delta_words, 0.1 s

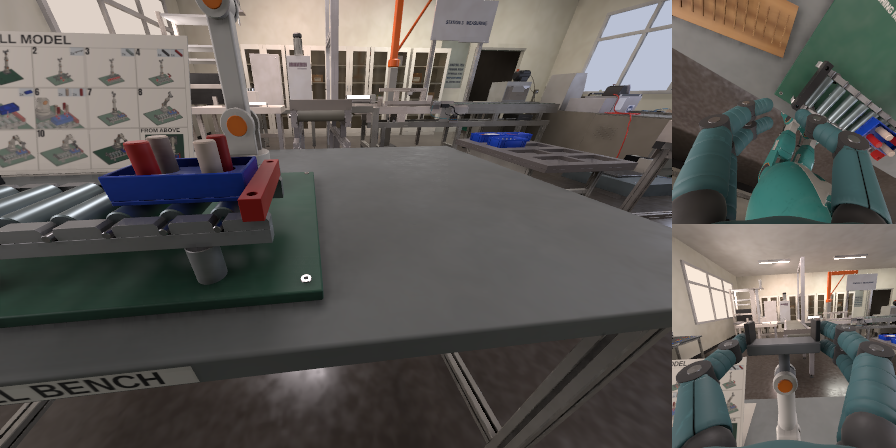R -146 -258 373, -11 -24 97, 99 0 11, 76, tips 0 -47 146, 12 45 147, -12 48 146. L -390 -54 135, 0 100 0, 80 0 60, 24, tips 0 21 145, 12 -20 147, -12 -20 146. Base. Head 3 30. Camera 138, 0 50 87, 100 0 0

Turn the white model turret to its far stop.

R up 1 away 1 tipaway 0 close 1t500496500i500497500m500495500 L right 0 open 1t500500500i500500500m500500500 B500500500 E500499
